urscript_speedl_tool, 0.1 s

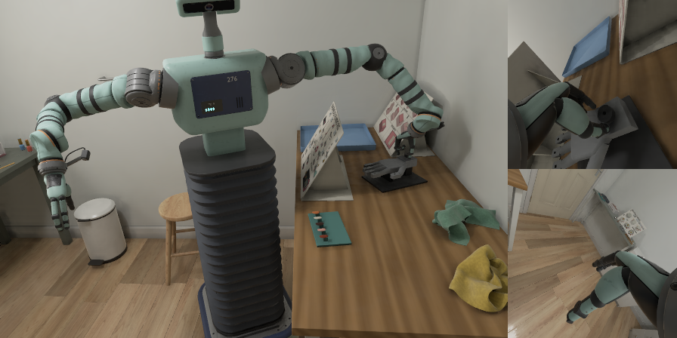R -522 453 766, 0 100 0, 27 0 -96, 81, tips 13 -10 103, 18 89 104, 3 90 105. L 544 578 1269, 1 100 0, 53 -1 -85, 22, tips 14 -14 105, 13 -61 105, 5 -37 62. Base. Camera 676, -4 42 91, 100 8 0

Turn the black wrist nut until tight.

speedl(in_tool([-0.005, -0.002, 0.001, 0.00, 0.00, 0.00]), a=5) # right
rq_move(0) # right
set_thumb([0.000, 0.000, 0.000]) # right
set_index([0.000, 0.000, 0.000]) # right
set_middle([0.000, 0.000, 0.000]) # right
speedl(in_tool([0.008, 0.093, -0.008, 0.00, 0.00, 0.00]), a=5) # left
rq_move(197) # left
set_thumb([0.000, 0.000, 0.000]) # left
set_index([0.000, 0.000, 0.000]) # left
set_middle([0.000, 0.000, 0.000]) # left
set_base([0.000, 0.000, 0.00])
